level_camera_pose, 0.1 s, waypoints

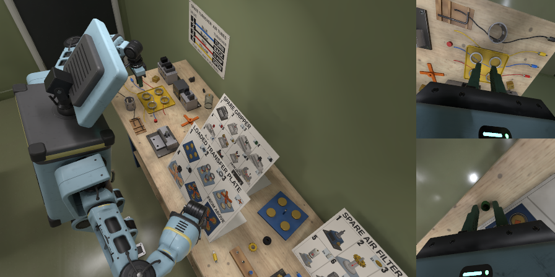R 15 1146 397, 1 100 0, -1 0 100, 32. L -303 996 1137, 1 100 1, -52 0 85, 21. Base. Camera 1170, 5 79 62, 100 -6 0
R504787349501600500499500600032 L424749534501600501448500585021 B500500500

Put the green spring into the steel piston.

R504787349501600500497500600032 L424749534501600500448501586021
